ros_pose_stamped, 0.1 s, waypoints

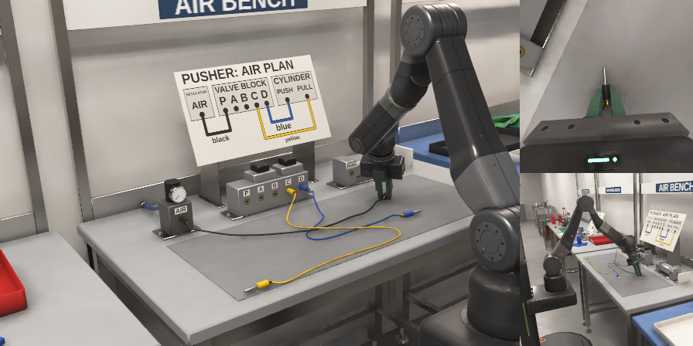R 581 -191 15, 18 -29 -94, -84 -54 0, 13. Base. Camera -533 928 583, 80 -51 -30, -55 -83 -5
pose: {position: {x: 0.5814, y: -0.1914, z: 0.0150}, orientation: {x: 0.864, y: -0.472, z: 0.151, w: 0.085}}
gripper: {position: 0.0126}
base: {forward: 0.0000, left: 0.0000, turn_left: 0.000}

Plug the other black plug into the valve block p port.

pose: {position: {x: 0.5831, y: -0.1853, z: 0.0270}, orientation: {x: 0.864, y: -0.472, z: 0.151, w: 0.085}}
gripper: {position: 0.0000}
base: {forward: 0.0001, left: 0.0000, turn_left: 0.000}
